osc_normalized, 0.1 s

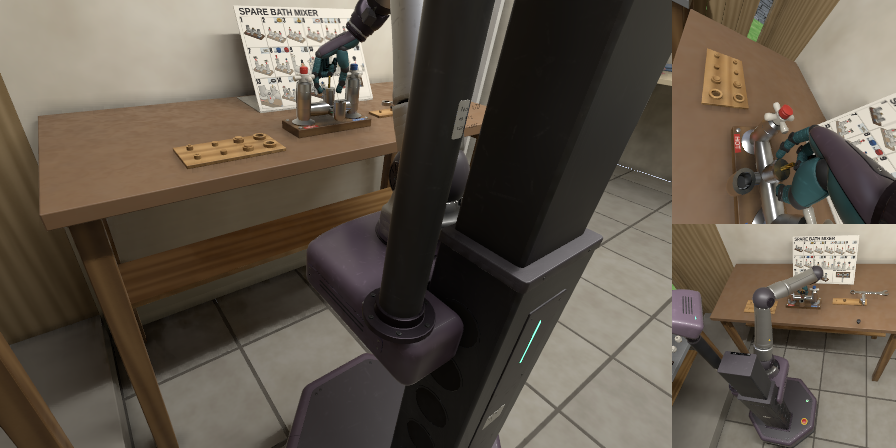R 544 -137 942, 0 0 -100, 64 77 0, 18, tips 5 25 124, 25 70 125, 7 45 69, -9 41 63, -22 40 57. Base. Camera -275 412 1151, 68 -50 -53, -56 -83 5

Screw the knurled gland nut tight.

[0.000, 0.000, 0.000, 0.000, 0.000, 0.000, 0.87, 0.014, 0.015, 0.001, -0.010, -0.011, 0.000, 0.000, 0.000, 0.000, 0.000, 0.000, 0.000, 0.000, 0.000, 0.000, 0.000, 0.000, 0.000]
